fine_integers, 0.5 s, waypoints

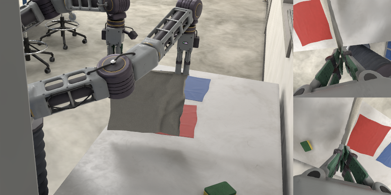R 722 -189 338, -1 0 -100, 57 82 -1, 2. L 510 -43 338, -1 1 -100, -57 -82 0, 8. Camera -47 -1269 889, 44 77 -46, 88 -47 5
72166,-18874,33811,-9372,-29911,64,215,51001,-4328,33843,-29913,9377,125,805

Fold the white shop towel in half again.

72174,-18884,33816,-9365,-29923,69,198,50982,-4319,33847,-29910,9377,139,733
